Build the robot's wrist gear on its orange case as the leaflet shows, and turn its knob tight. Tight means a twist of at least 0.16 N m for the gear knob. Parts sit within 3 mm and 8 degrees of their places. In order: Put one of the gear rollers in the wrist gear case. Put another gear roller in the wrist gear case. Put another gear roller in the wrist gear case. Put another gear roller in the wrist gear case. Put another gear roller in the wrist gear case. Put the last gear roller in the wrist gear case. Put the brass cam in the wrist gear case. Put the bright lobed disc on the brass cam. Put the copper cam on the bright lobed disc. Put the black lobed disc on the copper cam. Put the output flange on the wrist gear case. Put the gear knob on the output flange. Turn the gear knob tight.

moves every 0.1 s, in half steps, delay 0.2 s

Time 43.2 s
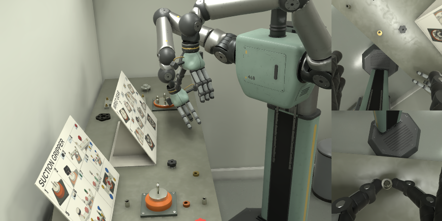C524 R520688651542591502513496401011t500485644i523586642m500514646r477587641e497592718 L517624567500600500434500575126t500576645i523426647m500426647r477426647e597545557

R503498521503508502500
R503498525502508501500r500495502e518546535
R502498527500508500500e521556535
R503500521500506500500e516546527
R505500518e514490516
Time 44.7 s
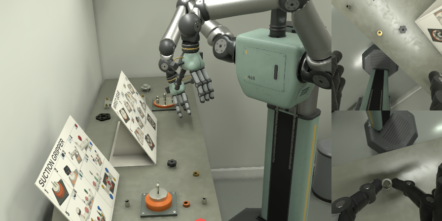C524 R516688681538592486475496403011t500485644i523584643m500514646r477579644e531573737 L518624567500600500434500575126t500576645i523426647m500426647r477426647e597545557

R425500599496544495500
R427500591497542493500
R435500579497536493500
R451498559497528493500
R468498539498520496500
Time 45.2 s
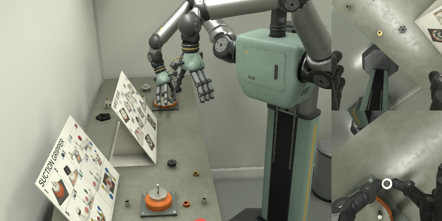C524 R496688709532589467437495422011t500485644i523584643m500514646r477579644e533573738 L517625567500600500434500575126t500576645i523426647m500426647r477426647e597545557

R486498517
hold
hold
hold
R503500499
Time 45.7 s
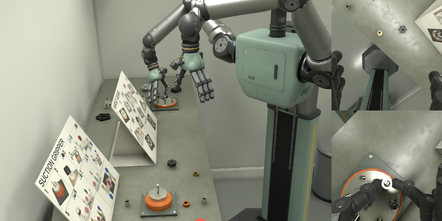C524 R490688716531587462428495430011t500485644i523584643m500514646r477579644e531575739 L517624567500600500434500575126t500576645i523426647m500426647r477426647e597545557

R504502500
R504504500
R503506499
R503506499
hold
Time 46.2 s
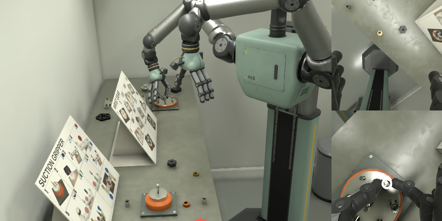C524 R490689716531588462428495430011t500485644i523584643m500514646r477579644e531576739 L517624567500600500434500575126t500576645i523426647m500426647r477426647e597545557

R504500500
hold
R503500502
R502504501
R503508499
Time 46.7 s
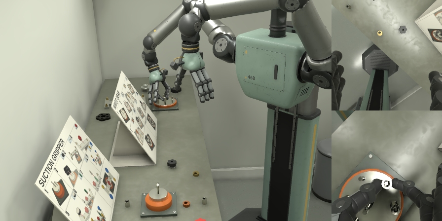C524 R490690716530588462428495430011t500485644i523584643m500514646r477579644e531577739 L517624567500600500434500575126t500576645i523426647m500426647r477426647e597545557

R503508499
R503508499
R503508499
R503510499
R503510499
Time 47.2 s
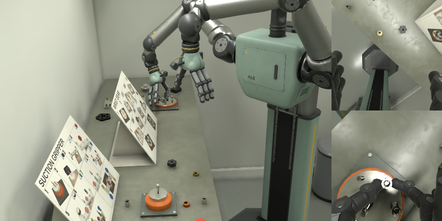C524 R490693716531588462428495430011t500485644i523584643m500514646r477579644e530578739 L517624567500600500434500575126t500576645i523426647m500426647r477426647e597545557

R503506499
R503502499
hold
hold
Rt500505498m500492497r500499501
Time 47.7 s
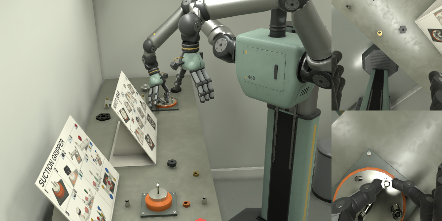C524 R490695716530588462428495430011t500485644i523584643m500514646r477579644e529579740 L517624567500600500434500575126t500576645i523426647m500426647r477426647e597545557

Rt500502500i500502499m500496499
Rt500499500i500501500m500501500r500500499
Rr500500499
hold
Rt500499500i500499500r500501500
Rt500498500i500503498m500502500r500505498
Rt500495500i500502499m500504500
Rt500496500i500501500
Ri500508495r500510495
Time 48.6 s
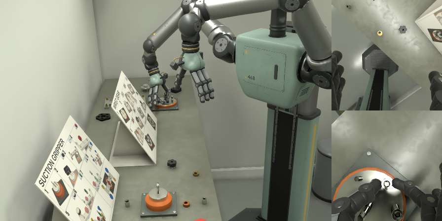C524 R490695716530588462428495430015t500482645i523585642m500516646r477581643e529579740 L517624567500600500434500575126t500576645i523426647m500426647r477426647e597545557

Rr500515491
R503494499i500512491m500501500r500515490
R503478499500494504500i500510492r500510492
R502460497498484511500t500498500i500506495m500502500r500506495
R501454484496466521500t500496500i500505496m500504500r500504497
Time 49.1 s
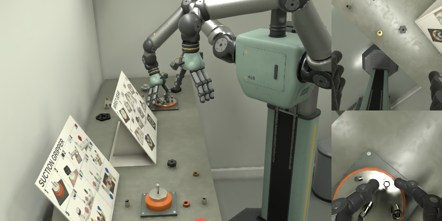C524 R490694716530588463429495430022t500479645i523596635m500519646r477597634e530578739 L517624567500600500434500575126t500576645i523426647m500426647r477426647e597545557

R498456470493448529500r500503498
R495464459494438532500
R493474455496438533500t500499500
R493478452497436531500
R494478451499436531500i500502498r500501499
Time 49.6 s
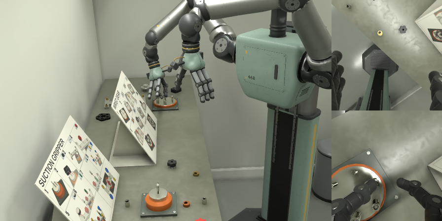C524 R489684709523593470467479408029t500476645i523601630m500523646r477602630e535568736 L518624567500600500434500575126t500576645i523426647m500426647r477426647e597545557

R495478452500436529500
R495476452500434526500
R494476453503434525500
R495478452504436524500r500502498e498490489
R494478451505436522500e493502496
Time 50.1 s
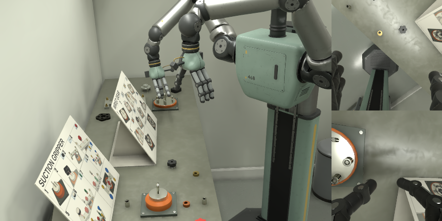C524 R486679696512597481534478408030t500475645i523601631m500523646r477601631e536561730 L517624567500600500434500575126t500576645i523426647m500426647r477426647e597545557

R494478451508432522500e487510501
R494478453509432520500e481510500
R495478452510432518500e477498488
R495478452512434515500e470502483
R494478451515434514500e465508485
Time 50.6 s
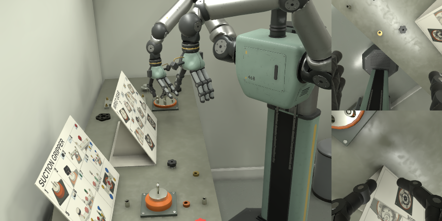C524 R483674684502600491581493442030t500475645i523601631m500523646r477601631e535561730 L517624567500600500434500575126t500576645i523426647m500426647r477426647e597545557

R494478451515432514500
R494478453516434512500
R495478452520432510500e460486455
R494478451521432509500e455492455
R494480451522434507500e456496453
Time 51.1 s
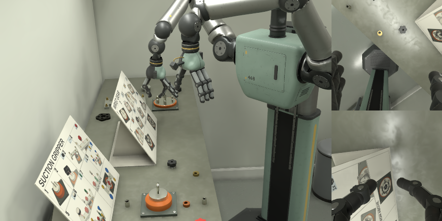C524 R480668670489599504599510509030t500475645i523601631m500523646r477601631e524559721 L517624567500600500434500575126t500576645i523426647m500426647r477426647e597546558

R495480452523434505500e459494450
R495478452524434503500e459494445
R494478453526436505500e469482433
R494480453527438503500e474482429
R496480457523446501500e478488438
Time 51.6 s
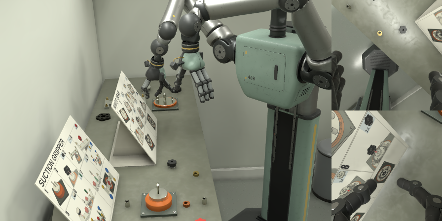C524 R477662657478596515573505569030t500475645i523601631m500523646r477601631e514556706 L517624567500600500434500575126t500576645i523426647m500426647r477426647e597545557

R499488476514468500500e487494465
R502496494
hold
hold
B501500501
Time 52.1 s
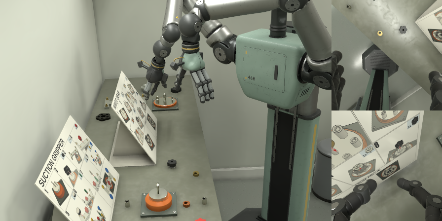C524 R476659650472594521547494588030t500475645i523601631m500523646r477601631e511554697 L517625567500600500434500575126t500576645i523426647m500426647r477426647e597545558

R503498499500500500500 B505505506
B514513515
B524523525
B532531534
B538537541
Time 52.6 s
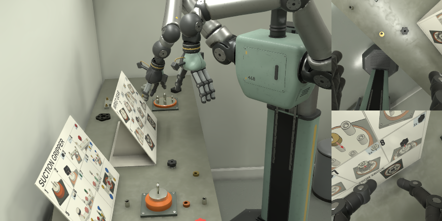C524 R475659645472594520545495589030t500475645i523601631m500523646r477601631e509554691 L519624563500600500432500574126t500576645i523426647m500426647r477426647e599546553

B542541547
B543543548
B543543547
B539539544
B534533539
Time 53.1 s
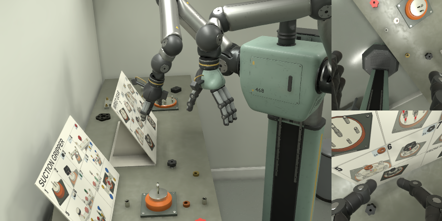C524 R475659586469594515529494595030t500475645i523601631m500523646r477601631e500554634 L532625512500600500420499561126t500576645i523426647m500426647r477426647e614545516

B528527531
B520518521
R501498506 B509509510
hold
hold
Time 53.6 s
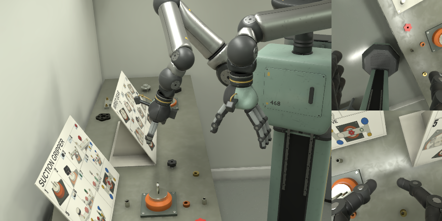C524 R481659548467594512518494598030t500475645i523601631m500523646r477601631e500554605 L547625481499600501414499551126t500576645i523426647m500426647r477426647e626545498

hold
hold
hold
hold
hold
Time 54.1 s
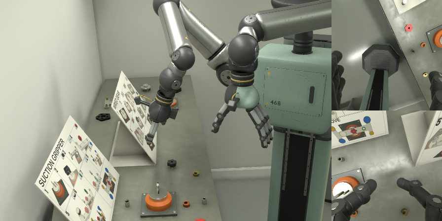C524 R481659549467594511518494598030t500475645i523601631m500523646r477601631e500554604 L546624482500600500414500551126t500576645i523426647m500426647r477426647e625546498

hold
hold
R494516480499494497500
R485534453502488494500e467528455
R478550434503482492500e456544439
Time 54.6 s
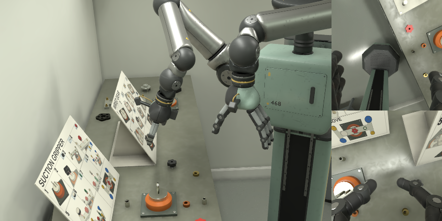C524 R480660548467594511517495598030t500475645i523601631m500523646r477601631e499555603 L546624482500600500414500551126t500576645i523426647m500426647r477426647e625545498

R473562421501478491500e454556435
R472566418499476490500e459558434
R472566418498476489500e464560434
R474560422498476492500e471558438
R476556430497478493500e483548441
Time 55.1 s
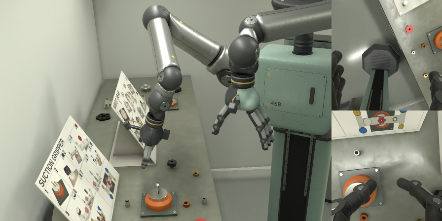C524 R473676528475596507498492600030t500475645i523601631m500523646r477601631e488569585 L546625482500600500414500551126t500576645i523426647m500426647r477426647e625545498

R481542445496484495500e493532452
R488528459498488496500e497522465
R497514479
hold
hold
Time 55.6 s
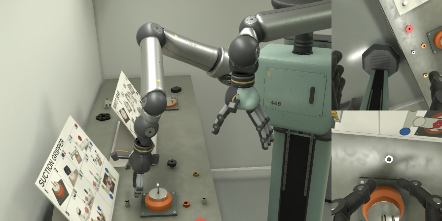C524 R467689513480598503482494598030t500475645i523601631m500523646r477601631e485577573 L546625482500600500414500551126t500576645i523426647m500426647r477426647e625545498

hold
B501501499
B508505490
B520512475
B531519462
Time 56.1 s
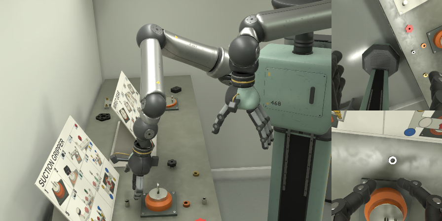C524 R467689513480598502482494598030t500475645i523601631m500523646r477601631e485577574 L546624482500600500414500551126t500576645i523426647m500426647r477426647e624545496

B535522458
B532519462
B522513473
hold
hold
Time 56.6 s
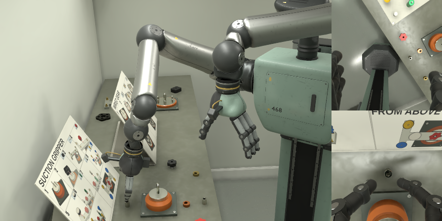C524 R459689513480598505495494600030t500475645i523601631m500523646r477601631e485577573 L533625472500600501422499562126t500576645i523426647m500426647r477426647e613545478

hold
hold
hold
hold
hold
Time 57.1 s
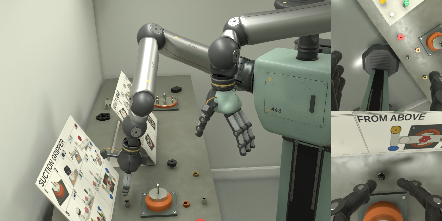C524 R459688517480598505496495600030t500475645i523601631m500523646r477601631e485577574 L532624475500600500422500563126t500576645i523426647m500426647r477426647e612545478

hold
hold
hold
R506526499
R507552497t500502500i500502498m500499500r500502498
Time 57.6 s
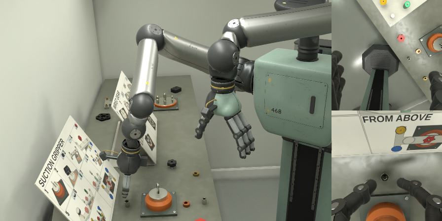C524 R458689516480598505496494600030t500475645i523601631m500523646r477601631e485577574 L532624474500600500422500563126t500576645i523426647m500426647r477426647e613545478

R504554500t500501500
R503542502t500504499i500501499m500495499r500501499
R505524503t500501500i500502498m500500501r500502498
R504508500t500504500m500497500
Rt500507501m500495501
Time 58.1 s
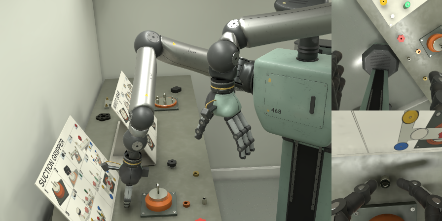C524 R459700516480598505496494600025t500477645i523600631m500521646r477600631e483583570 L532625474500600500422500563126t500576645i523426647m500426647r477426647e613545478

Rt500510500m500491500
Rt500505500m500495500
Rt500505500m500494500
Rt500502499m500496498
Rt500505497i500499500m500491496r500499500
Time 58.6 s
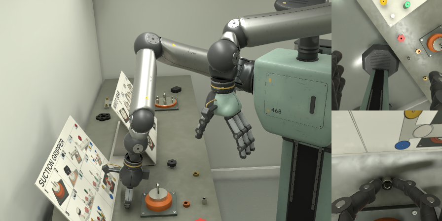C524 R459701516480598505496494600013t500484645i523600632m500515647r477600632e483583569 L532624474500600500422500563126t500576645i523426647m500426647r477426647e613545478

R502494501500502500500t500506497i500496503m500490495r500496503
R503476502498506499500t500507497i500494505m500490496r500494505
R505452503498510499500i500495504r500495504
R505430508497520498500i500497502m500491497r500497502
R507416514495532497500i500497502r500497502e508474536
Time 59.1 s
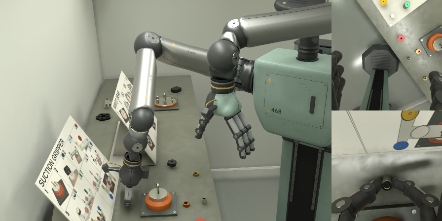C524 R459698516481598505499495600010t500485645i523593637m500513646r477593637e484580572 L532625474500600500422500563126t500576645i523426647m500426647r477426647e613545478

R514406530493540496500
R519402548493546496500i500497502r500497502
R527412572494550494500
R534432591496550495500e523476591
R538456603496550495500e537466590
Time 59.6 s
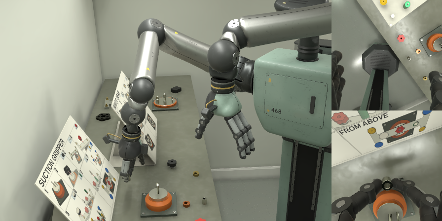C524 R462674524486599505534500594010t500485644i523589640m500514646r477589640e487573591 L532624474500600500422500563126t500576645i523426647m500426647r477426647e613545478

R541474610497550493500e542470594
R542486615499550494500e548478592
R542494615499550494500e550488592
R540498616499550494500e559490590
R536500618500550496500e563496588
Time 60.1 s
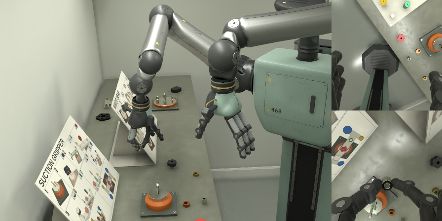C524 R473665553493600506573501568010t500485644i523587641m500514646r477587641e500567619 L532624474500600500422500563126t500576645i523426647m500426647r477426647e612545478

R531500622502550494500e566504585
R525498621502550494500e572502577
R518496621503550495500
R514498623503550495500
R509498622505550496500
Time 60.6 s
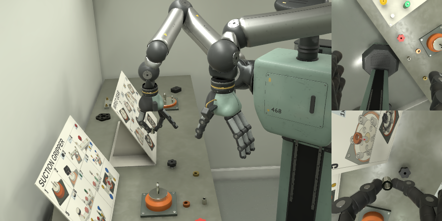C524 R481666585501600506596497527010t500485644i523587641m500514646r477587641e520567642 L532624474500600500422500563126t500576645i523426647m500426647r477426647e612545478

R505498622505550496500
R497498619505550496500
R492498621505550496500
R487496620508548495500
R486496622508548495500
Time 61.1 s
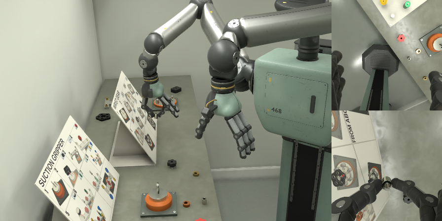C524 R482666618508599506598493480010t500485644i523587641m500514646r477587641e537565649 L532624474500600500422499563126t500576645i523426647m500426647r477426647e612545478

R484498618509548497500
R484498618509548497500
R484498611509546497500
R486498600508542498500
R489498581508532498500
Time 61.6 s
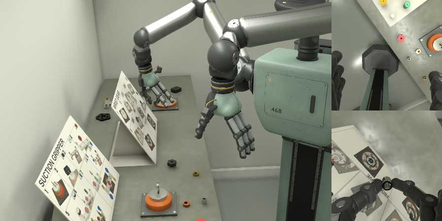C524 R478665648516599507580491441010t500485644i523587641m500514646r477587641e537565649 L532624474500600500422500563126t500576645i523426647m500426647r477426647e612545478

R493498555506522499500e473504490
R498498529504512500500e483498489
hold
hold
hold
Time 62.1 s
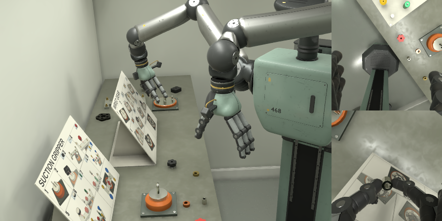C524 R475666667520598507561494421010t500485644i523587641m500514646r477587641e530566647 L532625474500600500422500563126t500576645i523426647m500426647r477426647e612546478

hold
hold
hold
hold
R503498499
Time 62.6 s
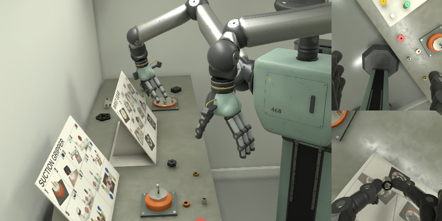C524 R475666667519598508561494421010t500485644i523587641m500514646r477587641e530566647 L532624474500600500422500563126t500576645i523426647m500426647r477426647e612546478

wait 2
B501502496
B505506484
B511512467
B516517452
B519520441
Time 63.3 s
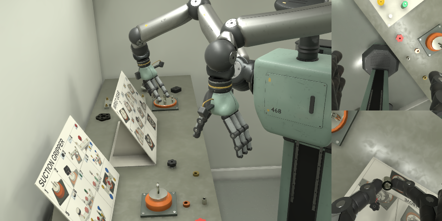C524 R481666671520598507557494418010t500485644i523587641m500514646r477587641e535566648 L528624476500600500426500567126t500576645i523426647m500426647r477426647e609546475

B520522437
B520522437
B519520441
B515516451
B510512466
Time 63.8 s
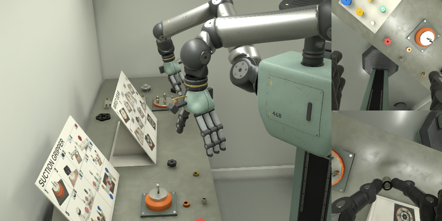C524 R512665684521598502537494407010t500485644i523587641m500514646r477587641e559566649 L513624482500600500443500582126t500576645i523426647m500426647r477426647e591546464

B505506483
hold
hold
R503500499
hold
